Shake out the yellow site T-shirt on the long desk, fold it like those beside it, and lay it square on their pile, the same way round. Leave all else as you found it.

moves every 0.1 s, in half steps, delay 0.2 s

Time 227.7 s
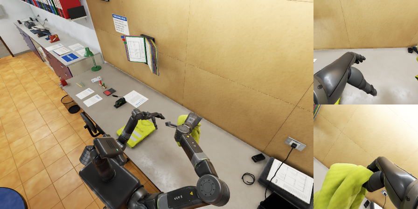C543 R547698424531583547545444569010t516526625i522552626m502550627r487548622l472587610e543663308 L493754470557577471449505414096t515512623i521394624m504394625r487393622l472396602e409773428

L483526479480494464500e450540448
L485526477478494464500e453538445
L484526475478494464500e456536442
L486524474478492466500e455530444
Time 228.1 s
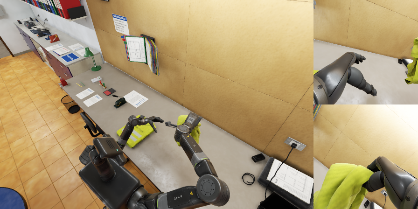C543 R547698424531583547545444569010t516526625i522552626m502550627r487548622l472587610e543663308 L491759466575556465455504411096t515512623i521394624m504394625r487393622l472396602e399782418

L489520478483494471500e464522451
L492516483487496476500e479516460
L494508491491498486500
hold
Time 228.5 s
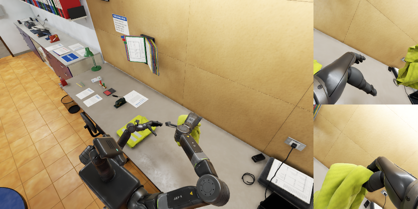C543 R547698424531583547545444569010t516526625i522552626m502550627r487548622l472587610e543663308 L489763461587533462459502409096t515512623i521394624m504394625r487393622l472396602e391788407

hold
L500498498
hold
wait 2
L497496497
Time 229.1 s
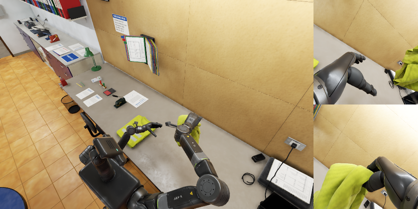C543 R547698424531583547545444569010t516526625i522552626m502550627r487548622l472587610e543663308 L488764460589525462460500408096t515512623i521394624m504394625r487393622l472396602e390789404

hold
hold
hold
L515496482e493498504
L535492464e498500502
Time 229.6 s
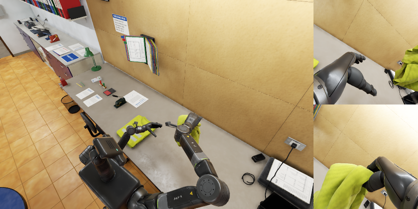C543 R547698424531583547545444569010t516526625i522552626m502550627r487548622l472587610e543663308 L488763459589526462460500408096t515512623i521394624m504394625r487393622l472396602e390789404

L557486442e506498507
L571482431e516498507
L576484426e524496507
L572488429e528496508
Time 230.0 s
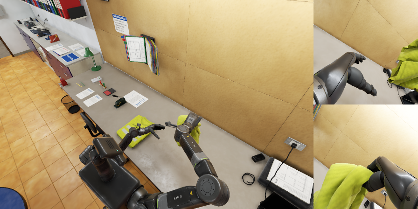C543 R546698424531583547545444569010t516526625i522552626m502550627r487548622l472587610e543663308 L496762452589526462460500408096t515512623i521394624m504394625r487393622l472396602e390789405

L572488437e536494513
L573490443e542492513
L572490447e546490514
L567492450e544488513
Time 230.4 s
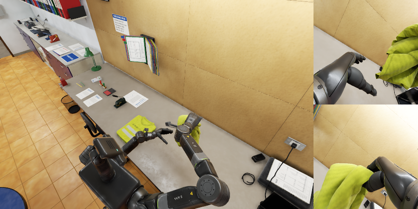C543 R547698423531583547545444569010t516526625i522552626m502550627r487548622l472587610e543663308 L511760439589526462460500408096t515512623i521394624m504394625r487393622l472396602e395788407

L555494461e536488515
L539492471e528488514
L519494484e512492510
hold
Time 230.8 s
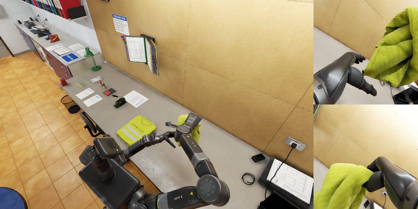C543 R547698424531583547545444569010t516526625i522552626m502550627r487548622l472587610e543663308 L524759430589525462460500408096t515512623i521394624m504394625r487393622l472396602e404786409

hold
hold
hold
hold
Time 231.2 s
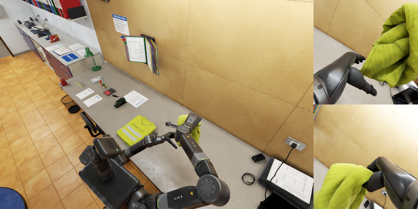C543 R547698424531583547545444569010t516526625i522552626m502550627r487548622l472587610e543663308 L526758428589526462460500408096t515512623i521394624m504394625r487393622l472396602e406785411

L496498501
L494498501
hold
L496498501
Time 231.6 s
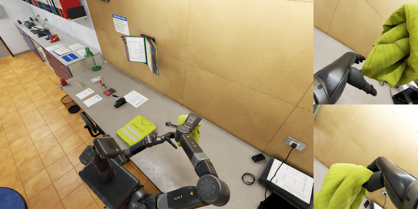C543 R547698424531583547545444569010t516526625i522552626m502550627r487548622l472587610e543663308 L526758429589526462460500408096t515512623i521394624m504394625r487393622l472396602e406785411

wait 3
Lt500497501i500503501m500504500r500504500l500503502
Lt500496501i500505501m500505500r500505500
Lt500495501m500505500r500505500l500503502
Lt500495501i500506500m500505500r500505500l500504502
Lt500494500i500505500m500505500r500505500
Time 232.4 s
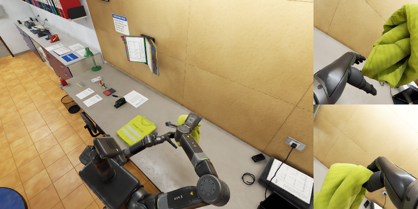C543 R547698424531583547545444569010t516526625i522552626m502550627r487548622l472587610e543663308 L526759429589526462460500408096t515510624i521397625m504397625r488397622l472398604e405785411

Lt500495500i500505500m500505500r500505500l500503501
Lt500496500i500505500m500505500r500505500l500501501
Lt500496500i500505500m500505500r500505500
Lt500495500i500505500m500505500r500505500l500504502
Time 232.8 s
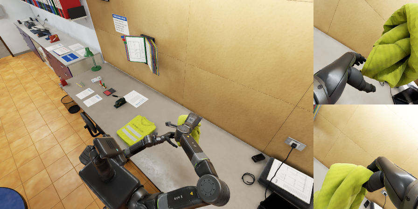C543 R547698424531583547545444569010t516526625i522552626m502550627r487548622l472587610e543663308 L526759429589526462460500408084t515503625i521404625m504403625r488403622l472402606e405785411

Li500505500m500505500r500505500l500501500
Lt500496500i500505500m500505500r500505500l501502501
Lt500496500i500505500m500505500r500505500l501503501
Lt500496500i500505500m500505500r500505500l501509503
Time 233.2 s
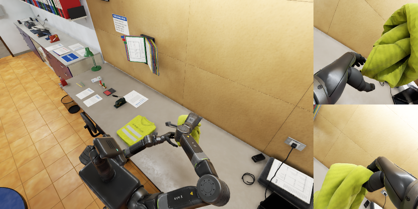C543 R547698424531583547545444569010t516526625i522552626m502550627r487548622l472587610e543663308 L526759429589526462460500408073t515497625i521411625m504409625r488409622l472405607e405785411

Lt500496500i500505500m500505500r500505500l500502501
Lt500496500i500505500m500505500r500505500l500504501
Lt500496500i500505500m500505500r500505500l500506500
Lt500496500i500505500m500505500r500505500l500506501
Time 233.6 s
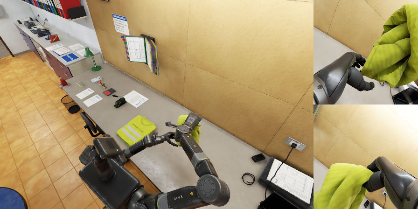C543 R547698424531583547545444569010t516526625i522552626m502550627r487548622l472587610e543663308 L526759429589526462460500408062t515493624i521417625m504415625r488415622l473410609e405785411

Lt500496500i500505500m500505500r500505500l500505500
Lt500496500i500505500m500505500r500505500l500505500
Lt500496500i500505500m500505500r500505500l500504500
Lt500496500i500505500m500505500r500505500l500504500
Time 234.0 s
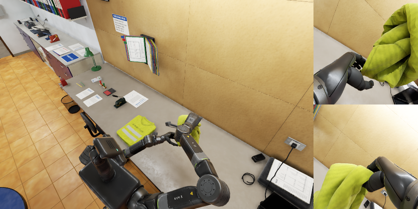C543 R547698424531583547545444569010t516526625i522552626m502550627r487548622l472587610e543663308 L526759429589526462460500408052t515489624i521423625m504421625r488421622l473416609e405785411

Lt500495500i500505500m500505500r500505500l500504500
Lt500495500i500505500m500505500r500505500l500504500
Lt500495500i500505500m500505500r500505500l500504500
Lt500495500i500505500m500505500r500505500l500504500
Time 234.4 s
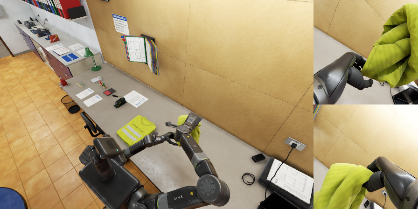C543 R547698424531583547545444569010t516526625i522552626m502550627r487548622l472587610e543663308 L526759429589526462460500408041t515484624i521429625m504428625r488427622l473422609e405785411

Lt500495500i500505500m500505500r500505500l500505500
Lt500495500i500505500m500505500r500505500l500505500
Lt500495500i500505500m500505500r500505500l500505500
Lt499495500i500505500m500505500r500505500l500505500
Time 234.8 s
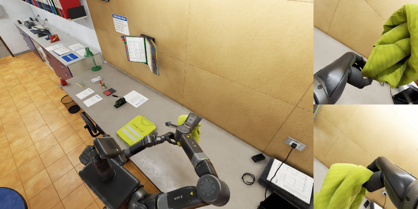C543 R547698424531583547545444569010t516526625i522552626m502550627r487548622l472587610e543663308 L526759429589526462460500408028t515478625i521435625m504434625r488434622l473427609e405785411

Lt499495500i500505500m500505500r500505500l500505500
Lt500495500i500506500m500505500r500505500l500505500
Lt500495500i500506500m500505500r500505500l500505500
Lt500494500i500506500m500505500r500505500l500505500
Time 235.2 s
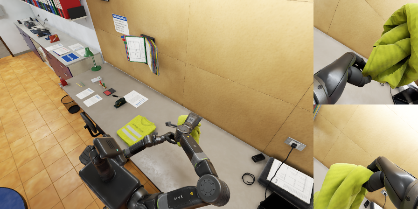C543 R547698424531583547545444569010t516526625i522552626m502550627r487548622l472587610e543663308 L526759429589526462460500408016t515472625i521441626m504440625r488440622l472433609e405785411

Lt500494500i500506500m500505500r500505500l500505500
Lt500494500i500506499m500505500r500505500l500505500
Lt500494500i500505499m500505500r500505500l500506500
Lt500493500i500504499m500506500r500505500l500506500
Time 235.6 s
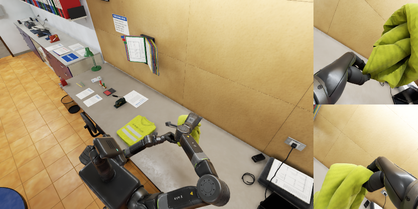C543 R547698424531583547545444569010t516526625i522552626m502550627r487548622l472587610e543663308 L526759429589526462460500408004t515465625i521448626m504446626r488446622l472439609e405785411

Lt500492499r500504500l500506500
Lt501486496i499508497m500504498l501506500
Lt503470487i498516493m500508495
Lt505458477i497524488m501512492
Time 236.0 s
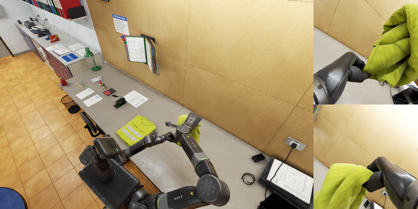C543 R547698424531583547545444569010t516526625i522552626m502550627r487548622l472587610e543663308 L526759429589526462460500408000t515464626i521449626m504451627r488452622l472447609e405785411

Lt506456475i497525487
hold
hold
Lt507460477
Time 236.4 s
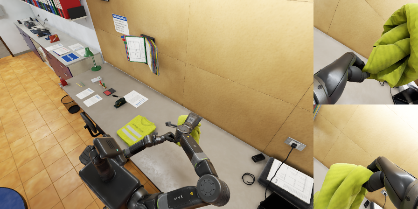C543 R547698424531583547545444569010t516526625i522552626m502550627r487548622l472587610e543663308 L526759429589526462460500408000t514460625i521450626m503452625r488453622l473451609e405785411

hold
hold
hold
hold
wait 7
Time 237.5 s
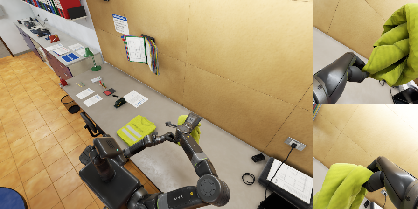C543 R547698424531583547545444569010t516526625i522552626m502550627r487548622l472587610e543663308 L526759429589526462460500408000t513459624i522450626m503450626r488453622l473451609e405785411

hold
hold
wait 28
R497510497498500500500 L488478509500498498500e492490528
R499522494497500503500 L478454519e488480546
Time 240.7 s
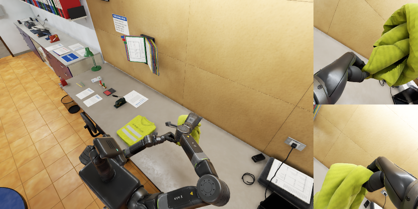C543 R547698424531583547545444569010t516526625i522552626m502550627r487548622l472587610e543663308 L526759429589526462460500408000t513458624i522450626m503450626r488453622l473451609e405785411

R499540494495500503500 L468426532499496496500e489474552
R501548496495500505500 L462408539499496494500
R503558497493500506500 L457396544499496494500
R505558497493500506500 L453392547499496496500
